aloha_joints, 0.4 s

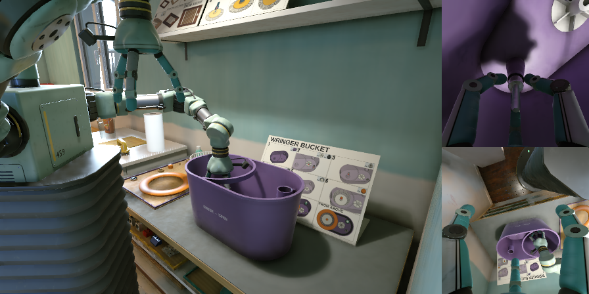R joints 124 31 -77 106 -106 141 120, 361 -128 1280, 0 0 -100, 0 100 0, 142, tips 0 -82 147, 71 41 147, -71 41 147. L joints 92 31 -108 93 -114 86 -30, 524 162 901, 0 0 -100, 41 -91 0, 35, tips 0 26 146, 22 -13 146, -22 -13 146. Torso joints 396. Base. Camera 511 -655 1332, 2 96 -29, 100 -2 -1
[1.606, 0.544, -1.889, 1.627, -1.997, 1.507, -0.516, 0.25, 0.000, 0.026, 0.146, 0.022, -0.013, 0.146, -0.022, -0.013, 0.146, 2.163, 0.547, -1.336, 1.843, -1.849, 2.452, 2.102, 1.00, 0.000, -0.082, 0.147, 0.071, 0.041, 0.147, -0.071, 0.041, 0.147, 0.396, 0.000, 0.000, 0.000]

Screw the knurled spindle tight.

[1.521, 0.563, -1.755, 1.627, -2.111, 1.623, 0.544, 0.25, 0.000, 0.025, 0.146, 0.022, -0.013, 0.146, -0.021, -0.013, 0.146, 2.164, 0.547, -1.336, 1.843, -1.849, 2.452, 2.102, 1.00, 0.000, -0.082, 0.147, 0.071, 0.041, 0.147, -0.071, 0.041, 0.147, 0.396, 0.000, 0.000, 0.000]
